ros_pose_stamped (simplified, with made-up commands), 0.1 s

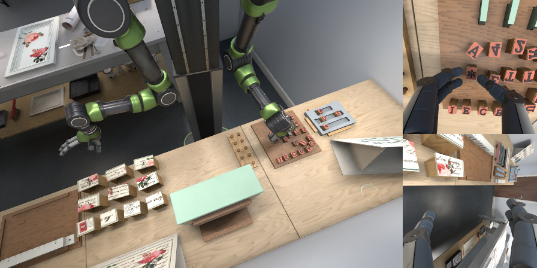R 217 -595 1082, 26 -72 -65, 22 -61 76, 126, tips 0 -75 146, 12 74 147, -12 74 147. L 254 351 913, -5 -1 -100, -19 98 0, 25, tips 0 22 145, 12 -21 147, -12 -21 147. Base. Camera 611 -22 1799, -46 -2 -89, 15 98 -10
right_pose: {position: {x: 0.2174, y: -0.5953, z: 1.0824}, orientation: {x: 0.894, y: 0.157, z: 0.074, w: 0.414}}
right_gripper: {position: 0.1261}
right_thumb: {thumb_x: 0.0000, thumb_y: -0.0749, thumb_z: 0.1456}
right_index: {index_x: 0.0115, index_y: 0.0737, index_z: 0.1467}
right_middle: {middle_x: -0.0115, middle_y: 0.0737, middle_z: 0.1467}
left_pose: {position: {x: 0.2544, y: 0.3511, z: 0.9129}, orientation: {x: 0.094, y: -0.995, z: 0.001, w: 0.024}}
left_gripper: {position: 0.0254}
left_thumb: {thumb_x: 0.0000, thumb_y: 0.0219, thumb_z: 0.1453}
left_index: {index_x: 0.0115, index_y: -0.0207, index_z: 0.1468}
left_middle: {middle_x: -0.0115, middle_y: -0.0205, middle_z: 0.1466}
base: {forward: 0.0000, left: 0.0000, turn_left: 0.000}

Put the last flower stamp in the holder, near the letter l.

right_index: {index_x: 0.0115, index_y: 0.0736, index_z: 0.1468}
right_middle: {middle_x: -0.0115, middle_y: 0.0736, middle_z: 0.1468}
left_pose: {position: {x: 0.2543, y: 0.3517, z: 0.9058}, orientation: {x: 0.094, y: -0.995, z: 0.001, w: 0.024}}
left_gripper: {position: 0.0255}
left_thumb: {thumb_x: 0.0000, thumb_y: 0.0220, thumb_z: 0.1452}
left_index: {index_x: 0.0115, index_y: -0.0208, index_z: 0.1467}
left_middle: {middle_x: -0.0115, middle_y: -0.0206, middle_z: 0.1466}
